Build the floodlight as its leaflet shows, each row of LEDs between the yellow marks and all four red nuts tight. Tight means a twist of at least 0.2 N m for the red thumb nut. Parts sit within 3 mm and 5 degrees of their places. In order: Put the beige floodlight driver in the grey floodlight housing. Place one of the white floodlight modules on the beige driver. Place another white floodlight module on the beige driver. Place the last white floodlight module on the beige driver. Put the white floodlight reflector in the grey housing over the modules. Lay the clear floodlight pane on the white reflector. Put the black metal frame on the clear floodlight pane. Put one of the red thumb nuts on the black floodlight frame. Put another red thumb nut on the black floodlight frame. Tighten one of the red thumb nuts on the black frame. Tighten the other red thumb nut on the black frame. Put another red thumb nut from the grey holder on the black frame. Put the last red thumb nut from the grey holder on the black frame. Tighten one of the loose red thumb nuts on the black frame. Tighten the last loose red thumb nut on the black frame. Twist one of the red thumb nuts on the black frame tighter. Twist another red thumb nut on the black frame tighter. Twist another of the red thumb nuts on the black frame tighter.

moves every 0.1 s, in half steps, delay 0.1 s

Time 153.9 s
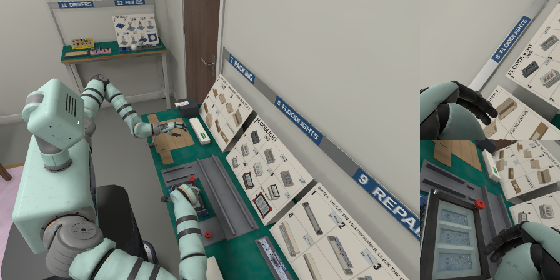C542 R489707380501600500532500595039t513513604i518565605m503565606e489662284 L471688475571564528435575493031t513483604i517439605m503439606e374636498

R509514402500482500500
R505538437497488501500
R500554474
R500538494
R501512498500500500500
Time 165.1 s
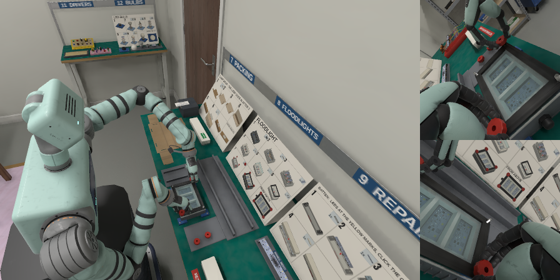C542 R477714381499600500600501506020t511523604i518554605m503556605e436719325 L485715424500600501475499597019t514476604i518445605m503445606e426646482

R499500497500406500500t500497500i500501500m500502500e639460376 L498496499499602502500
R498498495499394502500t500497500i500503500m500502500 L500496500499602502500e559534436
R496496494499392502500t500496500i500504500m500503500 L500496500500602500500
R497494497501392503500i500504500m500503500 L498496499502602501500e556522424
R498494499503392503500t501499500i500504500 L498496499502588501500t499495499i500504499m500503499
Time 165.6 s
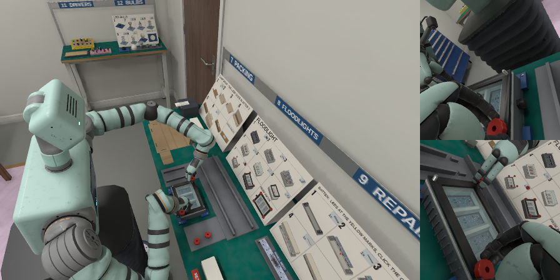C542 R477715380501600498557501582027t512518604i518557605m503559605e465704295 L485715424501600499567500574019t514476604i517445605m503445606e440655465

R499494497503392503500e536454465 L498498499502546501500t500498500i500501500m500501500
R499494497502392501500m501501500 L498498499502496501500t500501500i500499500m500499500
R498496499502392501500i499501500e539464516 L496498500502444501500i500498500m500498500
R499496502501392503500 L496498500500408500500t500502500i500498500m500497500
R499496502501392503500e545466553 L496498500500394500500t500502500i500497500m500497500
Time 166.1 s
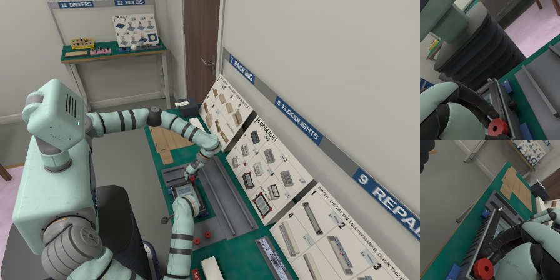C542 R477715379501600499459501591030t512518604i518560605m504561605e476693294 L486715424500600501567500574023t514479604i518444605m503444606e437656469

R500496500501392503500t500504500i500496500m500496500 L496498500500392500500t500504500i500496500m500495500
R498496499499392502500i500495500m500495500 L496496498498392499500t499503500i500496500
R500494500500392500500t500504500i500495500e539454579 L497496497498392499500e441476553
R500496500500390500500t500504500i500496500m500496500 L496496498501392498500
R500496500500404500500t501500500i500499500m499500500 L498496499501394498500
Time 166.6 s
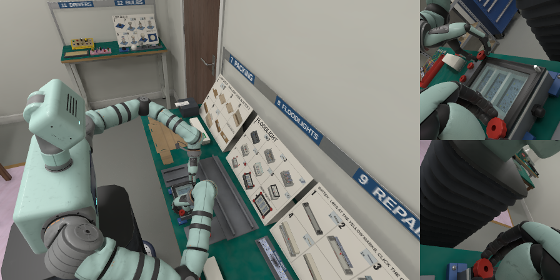C542 R477715379500600501401500510023t513521604i517556605m504556605e487681312 L486715424499600502470498595031t513482604i518439606m503439606e421650485

R500496500500450500500t500504499i500496499m500499500 L497496497497406497500
Rt500508498i500494498m500498499 L495496491496416498500e488498508
R498496499500528500500t500510498i500493498 L497496492498412499500e492538503
R496496498498572499500t500508498m500497499 L502496496501402498500
R496498498500596500500t501508498i499493498e471550436 L503494497501396498500t500494500i500506500m500506500
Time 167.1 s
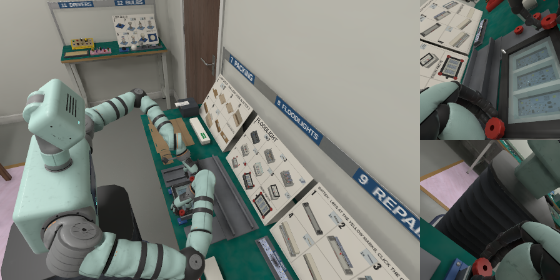C542 R477715380500600500400500495019t513523604i518555605m503555605e488681311 L485715424498600500407498536031t513482604i518439606m503439606e419650486

R496498498501604498500t502509498 L503494499501394498500
R496496498500608500500t502510497i499493498 L501496498503392499500i500506500m500506500
R496498500502608501500e455544436 L500496500503392499500m500502499
R497498501503606499500 L500496500505418498500t501493499i500504499m500502499
R497496501501606498500e458534456 Lt501489497i500506498m500503498
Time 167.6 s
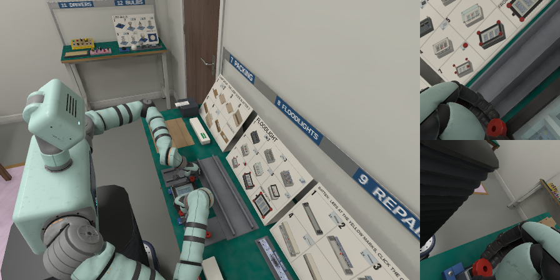C542 R477715380500600499444501583019t512523604i518554605m503554605e477692293 L486715424500600498419499441021t513478605i518444606m503444606e433654474

R495498502500606500500 L498496499503520499500
R497498503500606500500e463534491 L496498500500570500500t502488497i499507498m501505499
R497498503501608498500 L495496502500598500500
R497498503501608498500e469542539 L496496500500606500500e439484553
R497498503500606500500 L496498500500608500500
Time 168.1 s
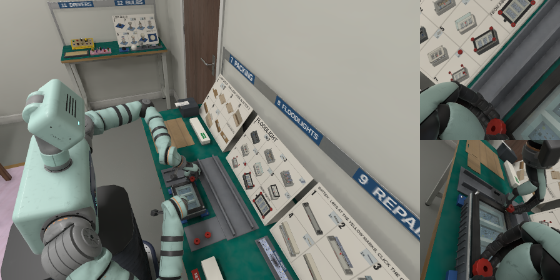C542 R477715380500600499542501591019t512523604i518554605m503554605e467702293 L486715423499600500401499485019t514476604i518445605m503444606e423654483

R498498504498604499500e445560590 L496498500499606502500t500490497m500505498
R499496502499600497500 L496498500497600501500
R499496502499592497500 L497498503498594499500t500491497i500506498
R498496504497582497500t503509499i500495499 L498498504498588499500e506510496
R497496501496550498500t501504500i500498500m500499500 L499498502499592502500t500490497i500507498
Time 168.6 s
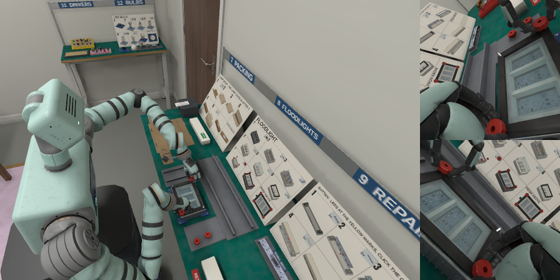C542 R478715380499600501598501519019t512522604i517554605m503554605e441718322 L485715424500600502431499572019t514475604i518445605m503444605e419648487

R497498501496508498500t500499500i500501500m500501500e476504522 L500496500497602501500
R497498501497458497500i500501500m500501500 L499496497497608501500t499491498
R497498501499414497500t500498500i500502500m500502500 L498496499499608502500
R497498497500394500500t500497500i500503500m500502500 L499496497499608502500
R496496494499390502500t500496500i500503500m500503500e611424380 L499496497499610502500
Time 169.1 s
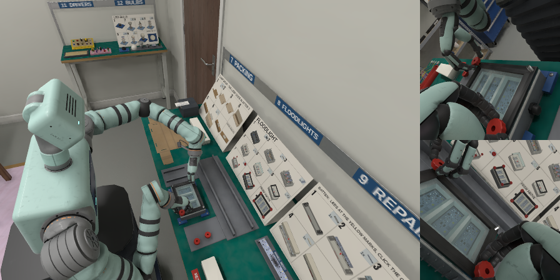C542 R477715381501600500589500546023t512520604i518556605m503556605e458711305 L485715425500600500522500597019t513475604i518445605m503444605e431657475

R495496496499390502500 L498496499502610501500
R497496497501390503500t500499500i500503500m500503500e545444434 L498496499502604501500t500492498i500505499m500504499
R499496497501392503500 L498496499502564501500t500497499i500502499m500501499
R499494497502398501500t501500500i500502500m500502500e534460486 Lt500501500i500499500m500499500
R498494499502434501500 Li500499500m500498500
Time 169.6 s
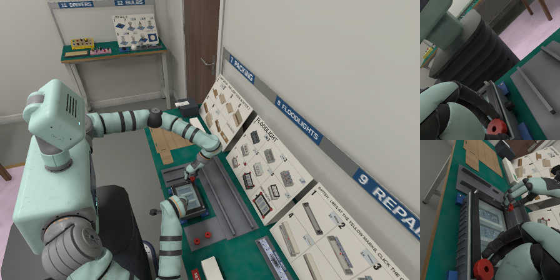C542 R477715380501600499506501600030t512518604i518560605m503560605e472696290 L486715424500600500586500552020t514477605i518445605m503444605e442656461

R497496501501474503500i500501500 L496498500500498500500t499501500i500498500m500498500
R497498501 Lt499502500i500497500m500497500
L498496499t499505500i500495500m500496500
Lt499505500i500496500
hold
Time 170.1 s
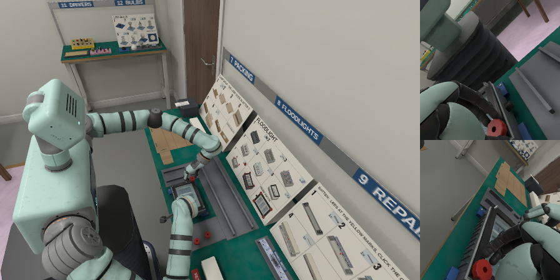C542 R477715380500600500485500599031t513518604i518561605m503561605e473695290 L486715424500600500585500552027t513480605i518440605m503440605e442656461

hold
hold
R496498498 Lm501500500
hold
hold
R498498499500454500500 L496498498500454500500t500499500
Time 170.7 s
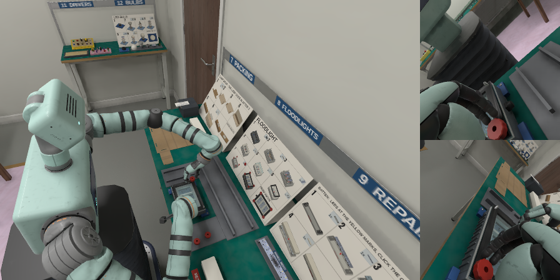C542 R477715380500600500485500599031t513518604i518561605m503561605e473695290 L486715424500600500585500552032t513483605i518439605m504439605e442656461

R498498499500408500500e535474534 L494498498500408500500
R499496502500394500500 L497498501500394500500e442504571
R499496502500392500500t500502500i500497500m500497500 L497496503498392499500
R500496500500392500500t500504500i500495500m500495500 L496496500498392499500
R500496500500392500500i500495500e539456579 L496496498498392499500e437482556
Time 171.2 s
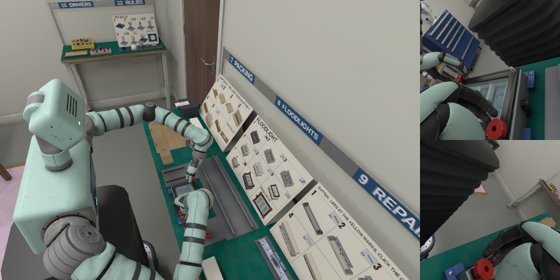C542 R477715380501600500415501553029t513518604i518560605m503560605e484686303 L485715424499600501516499599031t513482605i518439605m504439605e427656479

R500496500500392500500t500504500i500495500m500495500 L499496497499390497500
R501496498500400500500t500503500 L499496497499392497500
R501496498498440499500t500501500i500499500m501500500 L497496497499402497500
R498496499498484499500t500505499i500496499m500500499 L496496494498412499500e488492508
R499496497500524500500t500509498i500493498m500498499 L499496493498410499500e490534502
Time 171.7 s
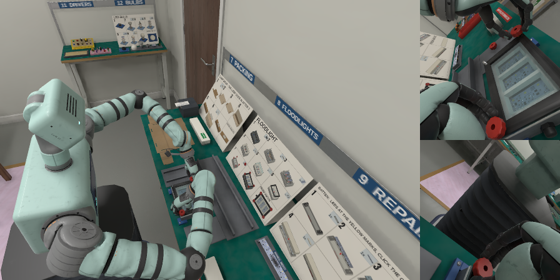C542 R477715380500600500402500478022t513522604i518556606m503555605e489677316 L485715424499600501426498568031t513482605i518439605m504439605e418647487

R497496497500566500500e484536456 L502496496499402497500
R496498498500594500500t500506499 L503494497502396496500t500495500i500504500m500505500
R496498498500604500500t501507499 L503494497502394496500
R496496498500608500500t502509498m500498500e460544429 L501494498502392496500t500495500i500504500m500505500
R496498500500608500500t502510497i499494498 L501496498503392499500t500496500i500504500m500504500
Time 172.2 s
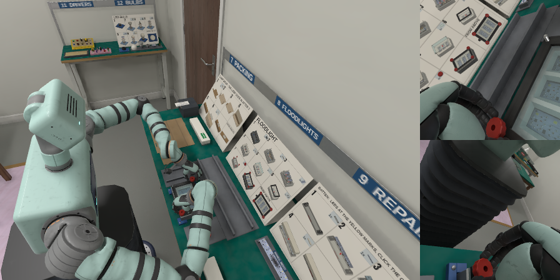C542 R477715380501600499414501551019t512522604i518554605m503554605e482688300 L486715424499600499402498478024t513478605i518442605m504443605e426657480

R497498501503606499500t503510497m501497499e456536440 L501494498503414499500t500497499i500501499m500501499
R497498501503606499500e457536452 L501494498503460497500t500493498i499503499m500502499
R496498500500608500500e461532469 L497496501503514499500t501490497i499505499m500504498
R495496502500608500500t502509498i499493498m500497499e464532487 L497496501502564501500e460502538
R497496503501608498500 L496498500500596500500i500506499m500505499
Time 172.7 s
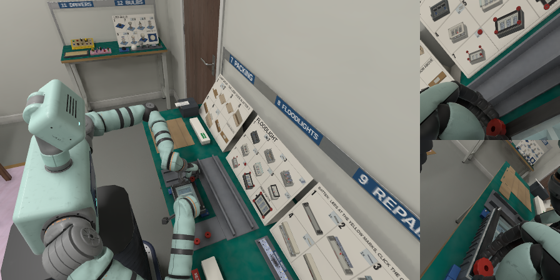C542 R477715380500600499500501600019t512523604i518555605m504555605e471696289 L486715423499600500416499446020t513476604i517444605m504444605e429657477

R497498503501606498500e470542535 L496496500500608500500t500491498
R497498503501606498500 L496498500500608500500
R499496502500606500500 L496498500498606499500m500505498
R499496502499600497500e416572608 L495498502498602499500
R497496501499594497500 L497498503498596499500
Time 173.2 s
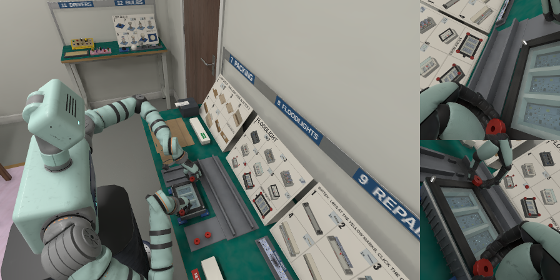C542 R477715380499600500585501552019t513522604i517554605m503554605e457712307 L485715424499600502410498543019t514475604i518445605m503444605e417651487

R497496501499588497500t502508498i500495499m500498499 L498496504497592501500
R497498501496552498500t501503500i500498500m500499500e404522585 L499496502497596501500
R497498503496510498500t500499500i500501500m500501500 L500496500498604499500t498492498
R497498501499458497500t500498500i500501500m500501500e551490452 L500498500497608501500
R496498498499414497500t500498500i500502500m500502500 L500496500497608501500
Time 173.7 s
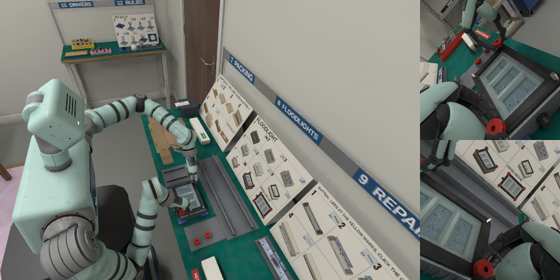C542 R477715381499600500599501511021t512522604i517555605m503555605e442718320 L485715424500600501482499598019t514475604i518444605m503444605e424655481

R497498497498394499500t500497500i500503500m500502500 L501496498499608502500
R497498497499390502500t500496500i500504500m500503500 L501496498500608500500
R497496497501390503500 L499496497500608500500
R497494497501390503500t500498500i500503500m500503500e548444433 L498496499502604501500t499493498i500505499m501504499
R497494497502390501500m500503500 L498496499502564501500t499497500i500501500m500501500
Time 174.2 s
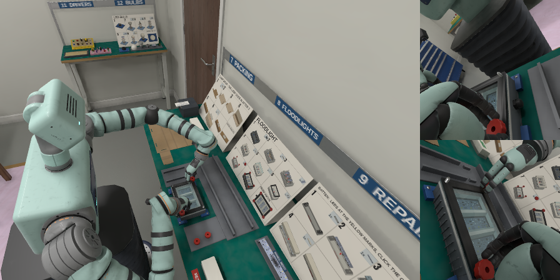C542 R477715380500600499545501589029t513517604i517559605m503559605e468701292 L485715425500600499575500566019t513476604i518445605m503444605e441657463

R497496497502392501500e536460487 L499496497502514501500t501500500i500499500m500499500
R498496499499392502500i500501500 L496498498500460500500t500501500i500498500m500498500e486498522
R499496502501392503500e543466533 L494498498500416500500t500501500i500498500m500497500
R500496500501390503500 L496498500500398500500t499501499i500497500m500497500
R498496499500390500500t500502500i500498500m500498500e543464563 L496498500498392499500t500503499i500496500m500496500
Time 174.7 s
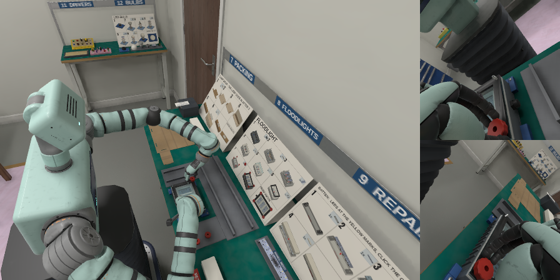C542 R477715380501600500446501584032t512517604i517561605m503561605e479690295 L485715424499600501556500583024t513479605i518443605m503442605e434656472

R498496499500390500500t500505500i500495500m500495500 L496496500499390497500i500497500
R498496499499390502500 L496496498501392498500
R500496500499392502500t500504500i500495500m500495500e534454584 L498496499498392499500t500502500
R502496501500396500500t500504500 L498498499498392499500i500499500
R500496500500434500500t500502500m500499500 L497498497499400497500
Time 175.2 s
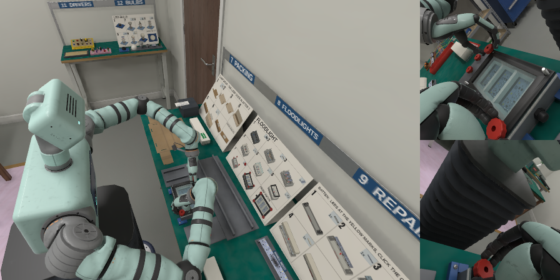C542 R477715379500600501400500497022t513521604i517556605m503556605e489679314 L485715424499600502457498590030t513482604i518440605m503439605e420650486

Rt500506499i500496499 L496496494499410497500
R499496497499518497500t500509498i500493498m501498499 L496496494498412499500e493526501
R498498499499562497500 L500496496499404497500
R496498498500592500500t501511498i500492498m500496499e474546437 L503494499502396496500t500496500i500504500m500505500
R496496498502604501500t501510497 L503494497501394498500i500505500
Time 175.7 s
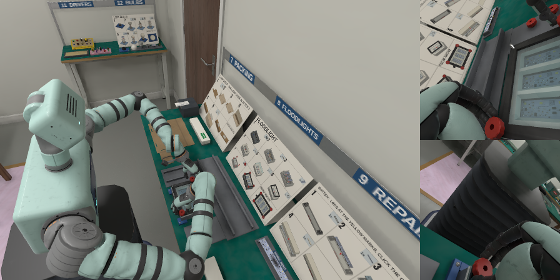C542 R477715380501600500400501501019t512523604i518555605m504555605e488680312 L485715424498600500405498531031t513482604i518439605m503439605e418652487

R496498498502606501500t502511497 L503496497501392498500m500505500
R496498498500606500500e459540433 L503496499503392497500t500497500i500504500m500504500
R497498501500606500500 L500496500505410498500t500497501m500500499
R497498501501608498500e457534452 L498494499504456500500i499500500m500499500
R496498500501608498500 L497496501502508501500t500499499i499502499m500502499
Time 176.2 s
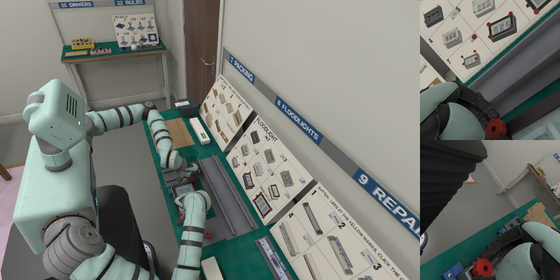C542 R477715380500600499458501591018t512523604i518554605m503554605e476693291 L486715424500600499423500436022t513478605i518444605m503443605e433657473

R495498502500606500500e463534485 L497498501500560500500t500495498i499505498m500504499e464504535
R497498503500606500500 L496498500500594500500t500492497i500508498m500506499
R497498503501608498500e468542534 L495496502500606500500m500504499
R497498503501606498500 L495496502500608500500t500492498
R498498504499604497500 L493498501498606499500t499492498m501504499
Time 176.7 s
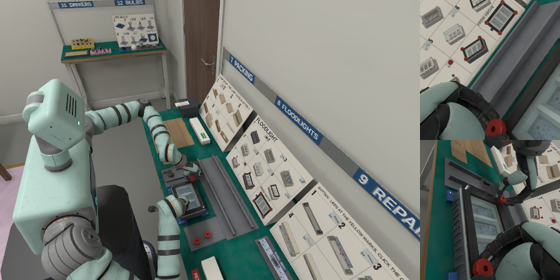C542 R477715380499600500557501582018t512523604i518554605m503554605e466703295 L486715423498600501400498501019t514476604i518445605m503445605e420655485

R499496502499590497500 L495496502496592498500
R497496501499550497500 L499496502497550497500t499493498e495474507
Rt503510498 L499496502499514497500
hold
R497496501498500499500t504509498i499494498
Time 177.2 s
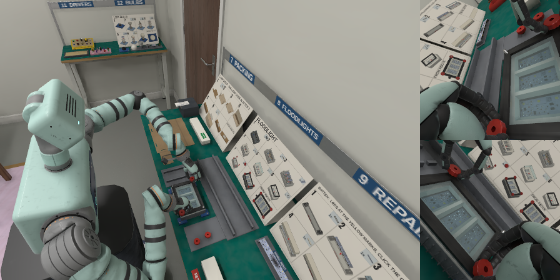C542 R477715380500600500590500543019t512523604i518554605m503554605e458711307 L485715424500600500414500552018t514476604i518446605m504444606e417650487

R497496501t503506499i499496499m501498500 Lt498494498
Lt498496499i499504499m500503499
R497498501498510499500t503508498i499495499m501498499 L497496501500512500500t498494499i499505499m500504499
R497498501500546500500 L497498501501546503500t498493498i499506498m500504498
R499496502500574500500t503507499i499496499e368548609 L497498503501576503500t499492498e511504494
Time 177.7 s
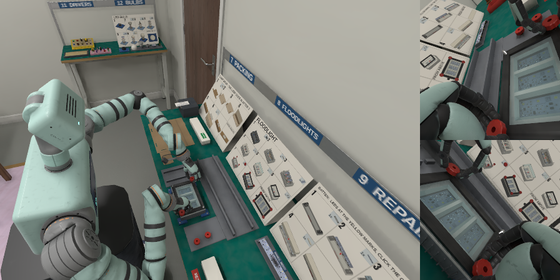C542 R477715380500600500594500535019t513522605i518554605m504554605e450715314 L485715424500600500419499559019t514476604i518445605m503445606e418648487

R497498503498554499500t501503499i500498499m500499500 L498498506500594500500
R495498502496516498500t499500500i500501500m500501501e467506527 L498496504498604499500
R497498501499464497500t500498500i500501500m500501500e539494458 L500496500498608499500
R498498499501418498500t500497500i500501500m500501500 L500496500498608499500t498495498m500506498
R499498497500396500500t500497500i500502500m500502500 L500496500500608500500
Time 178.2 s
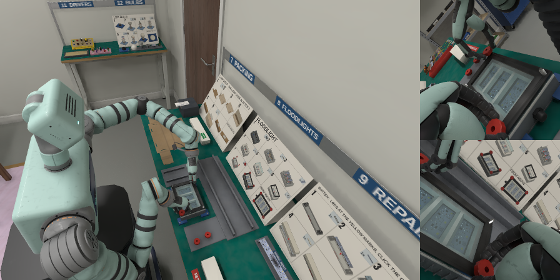C542 R477715381500600500597500526022t513521605i517556606m504556606e449716313 L485715424500600500500500600018t514475604i518445605m503444605e427656479

R498498495499392502500t500495500i500505500m500504500 L501496498502610501500
R498496495501392503500i500505500m500505500e575430404 L500496500502610501500
R497494497501390503500t500498500m500504499 L500496500502606501500t498494499i500505499m501504499
R497494497501390503500e537452457 L501496498502568501500t499497500i500502500m500501500
R499494497503392503500 L499496497502520501500t500499500i500499500m500499500
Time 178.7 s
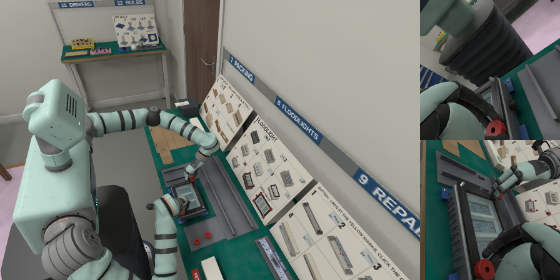C542 R477715380501600498527502596032t513517604i517561606m504561605e470698290 L485715425500600500583500555019t514477604i518446605m503445605e442656462

R500496500503392503500e536464507 L496496498500466500500t500501500i500498500m500498500
R500496500502392501500 L496498498500418500500t499502500i500498500m500498500
R500496500502392501500e543468548 L496498498500398500500i500497500m500497500e445504568
R498496499499392502500t500503500i500498500m500499500 L496496500500394500500t500502500i500497500m500497500
R498494499499392502500t500506500i500494500m500495500 L496496500498392499500
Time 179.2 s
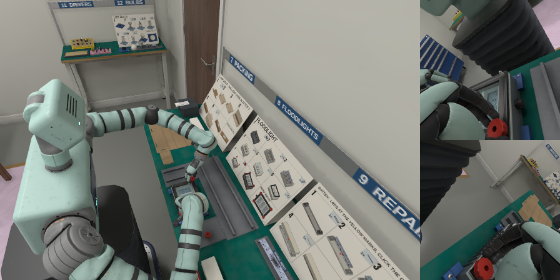C542 R477715380501600500439501579032t513517604i517561606m504562605e478690295 L485715424500600501549499587024t513479604i518443605m503443605e434657471

R500494500500392500500e538458581 L496496498499392497500i500498500m500497500
R500496500500392500500t500505500i500495500m500495500 L496498498501392498500t500502500i500498500
R500496500500394500500t500501500i500498500m500501500 L498498499499392497500t499502500i500498500
R500496500498430499500t500504499i500497499m500500499 L499496497499400497500
R500496500498476499500t500508498i500494498m500499499 L496496494498410499500
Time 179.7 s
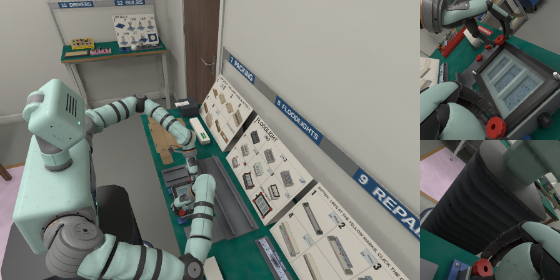C542 R477715380500600501402500483023t513522605i517556606m503557605e489677316 L485715425499600502441498581030t513481604i518440605m503439605e418648487

R499498497500514500500t500509498 L497496492498412499500e492522503
R497498497500558500500i500494498 L499496493499406497500
R496496498500590500500i500493498m500498500e475546440 L501496498502398496500t500497500i500503500m500504500
R496496498500602500500t501509498 L503496499501394498500t500496500i500504500m500505500
R496498498500606500500t501510497i499493498 L501496498501392498500i500504500
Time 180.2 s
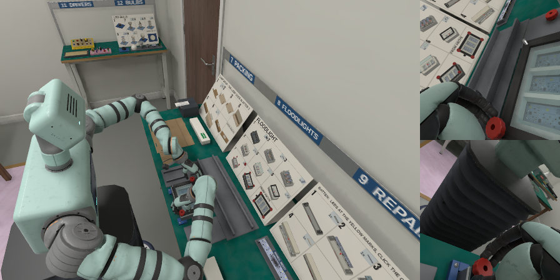C542 R477715380500600500404500528020t512523604i518555605m504556604e485685304 L485715424499600499400499503028t513481604i518440605m503440605e421656484

R496498500501608498500t502510497e457542432 L500496500503392499500t500496500i500504500m500504500
R496498500503608499500t503511497i499493498m500498499 L500496500504408500500i500503500
R497498501502606501500e458534450 L498496499504452500500t500501500i499500500m501500500
R497498503500606500500 L498496499504502500500t501496499i500502499m501501499
R497498503501606498500e465532485 L496498500502556501500t501492498i500505498m501503498e468502530
